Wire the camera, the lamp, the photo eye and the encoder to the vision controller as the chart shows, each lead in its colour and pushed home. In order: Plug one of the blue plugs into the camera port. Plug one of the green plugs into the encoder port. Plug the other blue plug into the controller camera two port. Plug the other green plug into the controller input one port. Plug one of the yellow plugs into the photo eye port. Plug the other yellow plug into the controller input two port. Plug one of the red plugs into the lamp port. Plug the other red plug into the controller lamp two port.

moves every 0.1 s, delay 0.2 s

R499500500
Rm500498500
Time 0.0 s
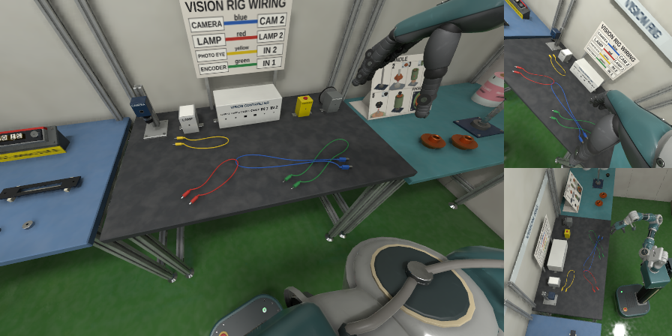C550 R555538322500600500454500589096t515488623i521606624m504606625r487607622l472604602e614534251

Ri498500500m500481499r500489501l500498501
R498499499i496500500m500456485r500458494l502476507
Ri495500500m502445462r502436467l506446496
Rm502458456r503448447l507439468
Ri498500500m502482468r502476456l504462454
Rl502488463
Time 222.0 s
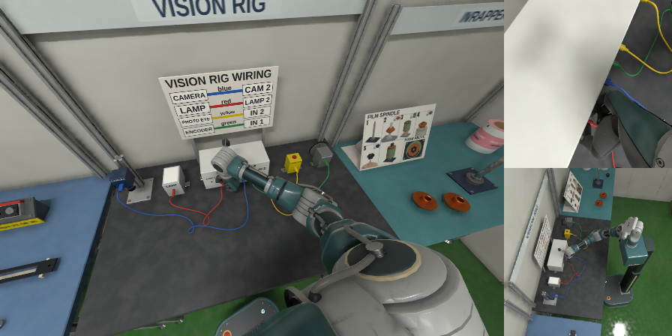C551 R464668365437577511578561514000t518535606i519556608m506545563r490543556l478542551e541617307

Rt499500500i500499500
Rt500499500i500501500
R500500497t500498500i500502500
Rt500498500i500502500
Rt500497501i500503500
Rt499492501i499510500m500499504r500499504l501498502
Rt499492501i499509499m500500506l500499503
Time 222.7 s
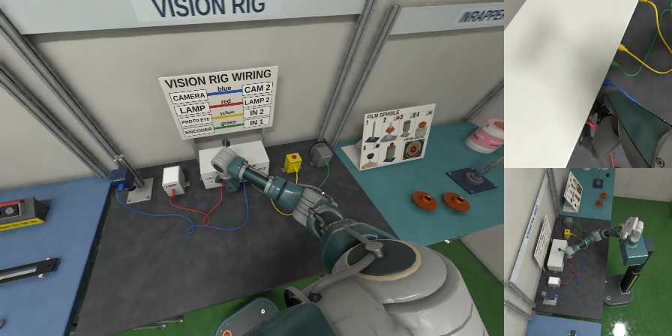C551 R464668365437577511578561514004t518533606i519558608m506545563r490543556l478542551e541617307

Rt499496500i499506499m500500506r500498507l501498506
Rt500500499m500500506l500500504
Rt500502499m500499505r500500503l500499502
Rm500499504r500500502l500500502
Rr500500502
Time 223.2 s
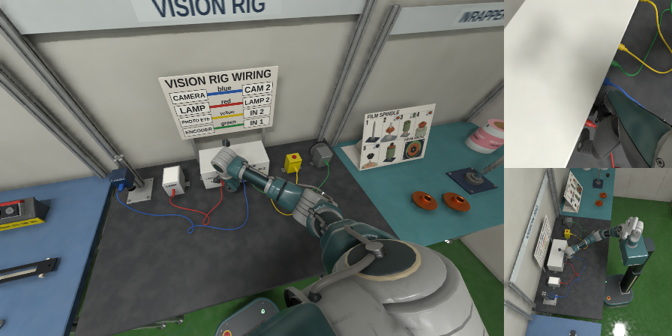C551 R464668365437577511578561514015t517526607i517567608m506545570r490541563l479540556e541617307

hold
Rr500500502l500500501
R503496497
R509489495l500499501
R515482490
R517476485
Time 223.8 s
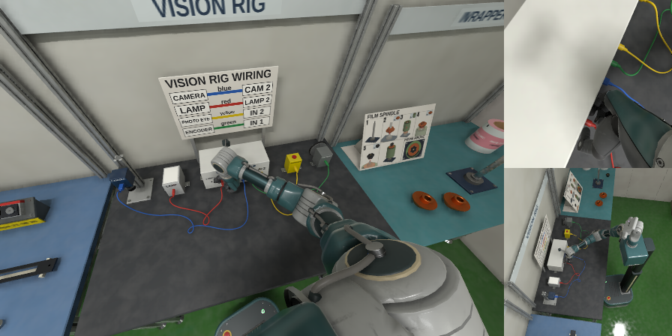C551 R465667365437577511578561514013t517527606i517567608m506544574r490541566l479540559e541617307

R519474480e525495499
R519474475
R518477471t499494500i499505500
R516480469t499491501i499508500
R516482469t499495500i499505500
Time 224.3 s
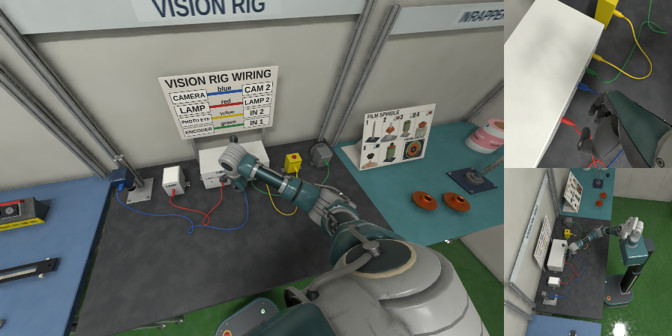C551 R474656357437577511578561514013t517527606i517567608m506544574r490541566l478539559e553615306

R516483469t499493501i499507500
R516485468t499496500i499504500
R516487467t499491506i499508506e523495491
R517488466t500497501i500503502
R518488465t499493508i499507509
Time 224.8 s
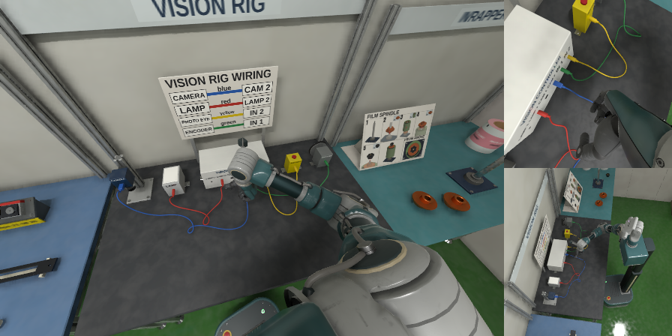C551 R482646341437577511578561514028t516517607i516577608m506544574r490541566l478539559e564615301

R518489463
R519491462t500493511i500506513
R517494467t500498504i500502504
R513497474t500496506i500503505
R507499484t500490504i500509502e512493496
